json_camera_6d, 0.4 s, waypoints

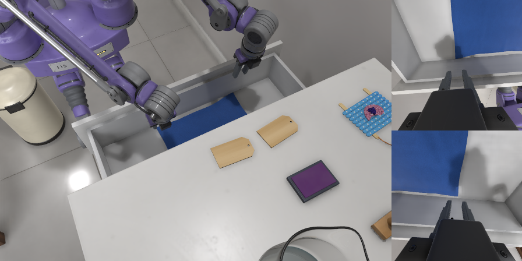R -117 -22 982, -14 19 97, -89 39 -21, 26. L 148 -193 1003, -9 29 95, -89 40 -20, 26. Camera 1435, -4 -52 -85
{"right": {"position": [-0.117, -0.022, 0.982], "rotation": [0.423, 0.899, -0.115, -0.895, 0.394, -0.209], "gripper": 0.026}, "left": {"position": [0.148, -0.193, 1.003], "rotation": [0.441, 0.869, -0.225, -0.893, 0.401, -0.203], "gripper": 0.026}}

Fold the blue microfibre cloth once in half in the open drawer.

{"right": {"position": [-0.122, -0.015, 1.032], "rotation": [0.411, 0.911, -0.038, -0.895, 0.394, -0.210], "gripper": 0.026}, "left": {"position": [0.144, -0.142, 1.098], "rotation": [0.414, 0.910, -0.033, -0.894, 0.399, -0.205], "gripper": 0.026}}
